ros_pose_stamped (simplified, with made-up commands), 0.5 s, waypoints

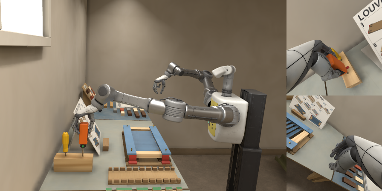R 493 -400 1137, 0 0 -100, 98 21 0, 18, tips 16 34 134, 26 68 135, 7 68 135, -11 43 71. L 858 429 1047, 0 0 -100, -98 -20 0, 36, tips 14 -24 134, 24 -76 135, 6 -76 135, -12 -74 131. Base. Camera 484 1606 1475, 7 -98 -18, -99 -8 6
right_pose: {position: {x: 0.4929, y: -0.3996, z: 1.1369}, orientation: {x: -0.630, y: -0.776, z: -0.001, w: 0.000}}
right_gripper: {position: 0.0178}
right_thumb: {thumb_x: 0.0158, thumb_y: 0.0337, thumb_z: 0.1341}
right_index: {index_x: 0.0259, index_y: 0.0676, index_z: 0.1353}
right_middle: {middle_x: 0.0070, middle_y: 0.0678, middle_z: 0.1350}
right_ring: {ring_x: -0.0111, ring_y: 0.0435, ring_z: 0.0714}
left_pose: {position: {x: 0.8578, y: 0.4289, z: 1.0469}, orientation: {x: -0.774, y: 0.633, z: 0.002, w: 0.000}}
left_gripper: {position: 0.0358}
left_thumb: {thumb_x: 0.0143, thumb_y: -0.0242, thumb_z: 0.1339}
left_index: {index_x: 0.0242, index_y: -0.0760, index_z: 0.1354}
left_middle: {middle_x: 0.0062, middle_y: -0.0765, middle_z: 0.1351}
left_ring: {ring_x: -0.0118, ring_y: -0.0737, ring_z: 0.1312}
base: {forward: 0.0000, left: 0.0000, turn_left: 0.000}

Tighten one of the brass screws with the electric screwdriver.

right_pose: {position: {x: 0.4931, y: -0.3996, z: 1.1366}, orientation: {x: -0.630, y: -0.776, z: -0.002, w: 0.001}}
right_gripper: {position: 0.0183}
right_thumb: {thumb_x: 0.0156, thumb_y: 0.0337, thumb_z: 0.1348}
right_index: {index_x: 0.0260, index_y: 0.0684, index_z: 0.1353}
right_middle: {middle_x: 0.0070, middle_y: 0.0680, middle_z: 0.1350}
right_ring: {ring_x: -0.0111, ring_y: 0.0435, ring_z: 0.0715}
left_pose: {position: {x: 0.8315, y: 0.4132, z: 1.1115}, orientation: {x: -0.770, y: 0.638, z: 0.001, w: 0.001}}
left_gripper: {position: 0.0214}
left_thumb: {thumb_x: 0.0182, thumb_y: -0.0645, thumb_z: 0.1183}
left_index: {index_x: 0.0223, index_y: -0.0514, index_z: 0.1275}
left_middle: {middle_x: 0.0059, middle_y: -0.0642, middle_z: 0.1311}
left_ring: {ring_x: -0.0114, ring_y: -0.0682, ring_z: 0.1295}
base: {forward: 0.0000, left: 0.0006, turn_left: 0.000}
